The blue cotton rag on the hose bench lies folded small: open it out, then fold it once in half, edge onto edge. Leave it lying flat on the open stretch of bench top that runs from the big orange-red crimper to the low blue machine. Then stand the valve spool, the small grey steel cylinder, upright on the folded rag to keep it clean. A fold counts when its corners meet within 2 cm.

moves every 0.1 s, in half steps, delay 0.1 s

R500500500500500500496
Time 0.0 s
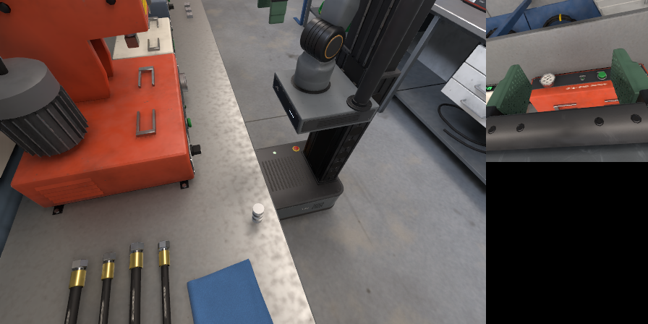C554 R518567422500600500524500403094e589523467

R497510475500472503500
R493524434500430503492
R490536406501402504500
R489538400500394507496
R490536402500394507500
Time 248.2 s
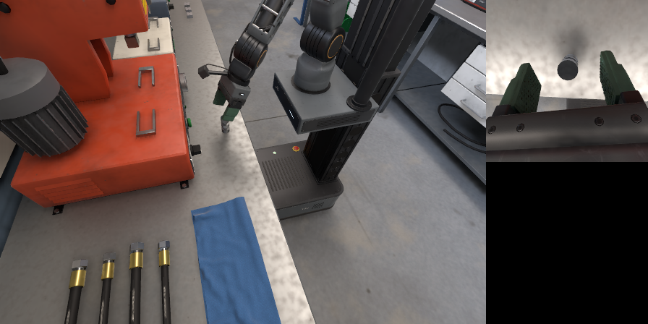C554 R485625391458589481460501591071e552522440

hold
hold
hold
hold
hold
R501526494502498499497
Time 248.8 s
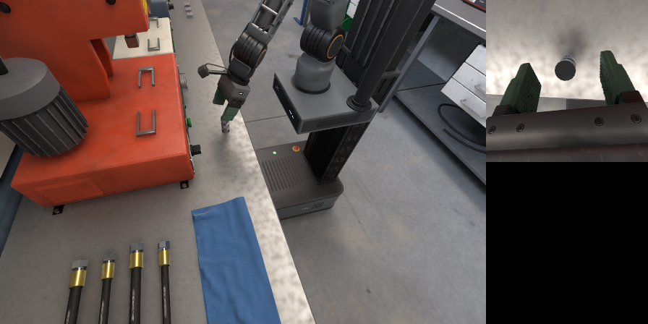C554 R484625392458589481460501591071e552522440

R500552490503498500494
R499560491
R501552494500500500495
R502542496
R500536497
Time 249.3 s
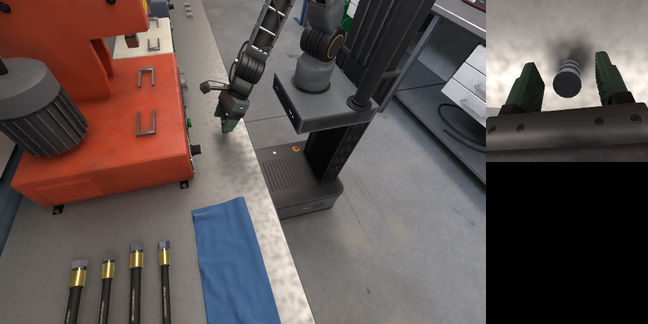C554 R485638390459589482459500591061e545526434

R500520500
R500506500
R500500500
R500500500
R500500500500498500500
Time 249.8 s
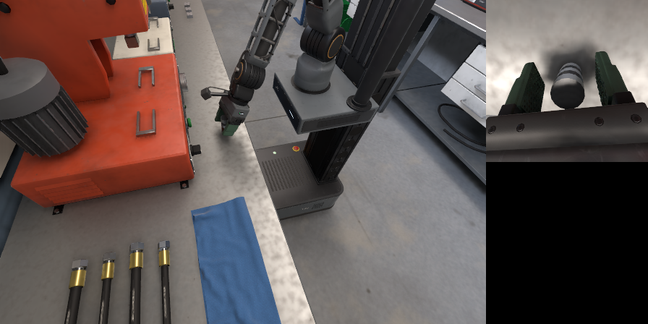C554 R485641390459589482459500591061e542528431

hold
hold
R500500500500500500495
hold
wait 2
R500498500500500500495
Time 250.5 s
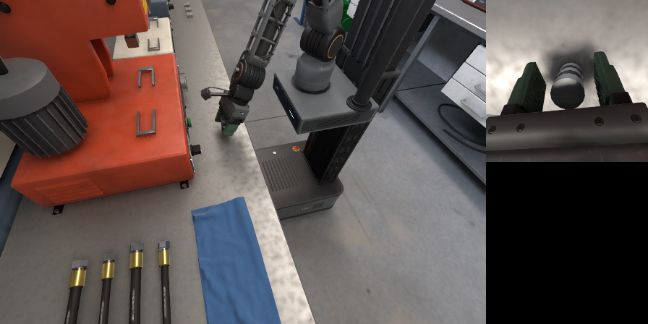C554 R485641390459589481458500591056e542528431

hold
R500500500500500500495
hold
R500500500500500500495
hold
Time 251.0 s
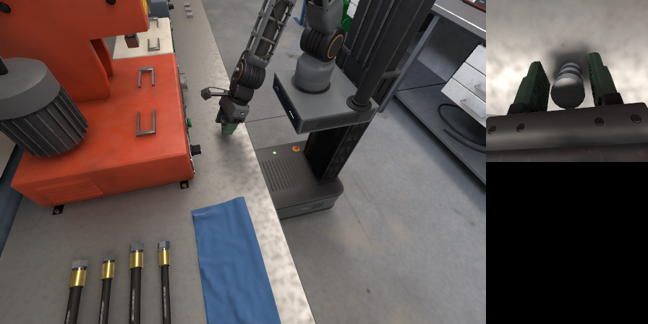C554 R485641390459589481458500591043e542528431

R498500501500502500495
hold
R500500500500500500495
hold
R500500500500500500495
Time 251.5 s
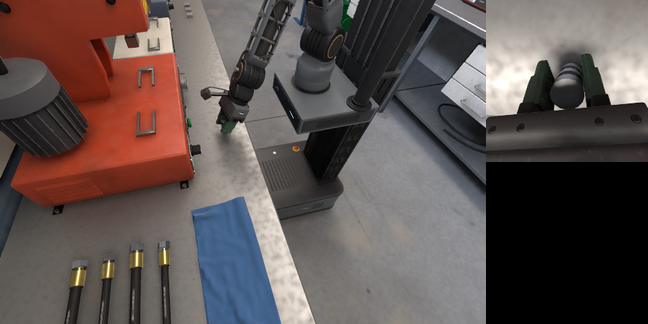C554 R485641390459589482458500591033e542528431

hold
R500500500500500500495
hold
R501500502500500500495
hold
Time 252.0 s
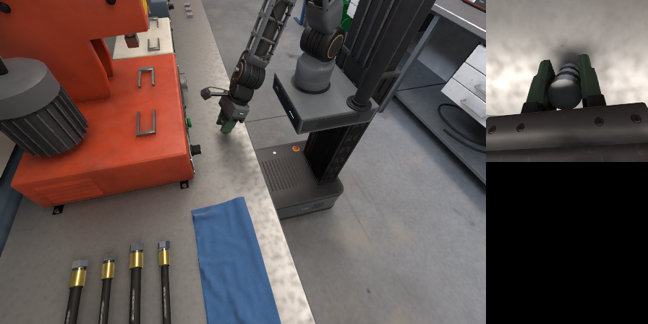C554 R485641390459589482458500591027e542528431

hold
hold
R499476488
R502454472500498500500
R508456448500494500500
R511470429500492500500
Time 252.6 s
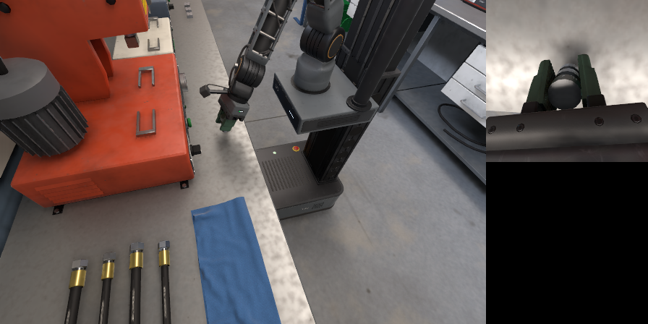C554 R485637387459589481458500591027e545526432

R511486412500490500500
R513494400500488500500
R514498398500486500500
R515498396499486498500
R515496396497486500500
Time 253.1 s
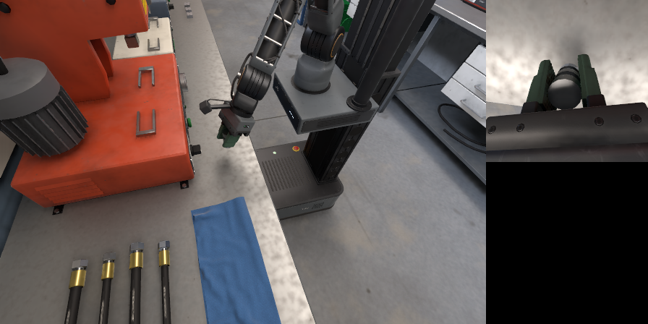C554 R488633360461589478448499585027e545531420

R514496398498486501500
R512498399500484500500
R508498397500484500500
R504498397498486501500
R501498397497484500500
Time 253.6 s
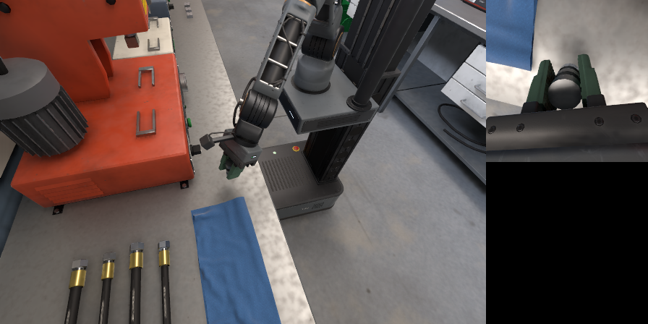C554 R491633332465590473437499578027e543542406

R501498397497484500500
R498498396498484501500
R498500396498484501500
R499502401500484500500
R497506416498488501500
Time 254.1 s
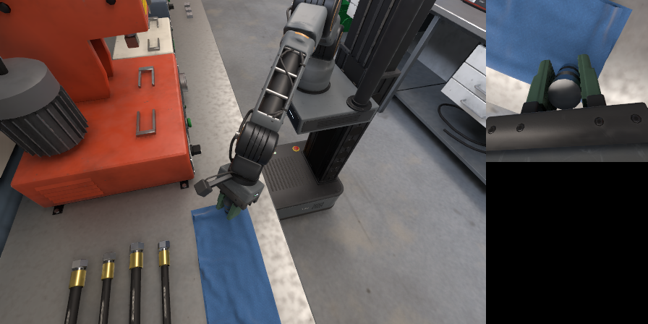C554 R491633307469589468427499569027e540556394

R497514433498492501500
R498524455
R499530474498498501500
R499520491
hold
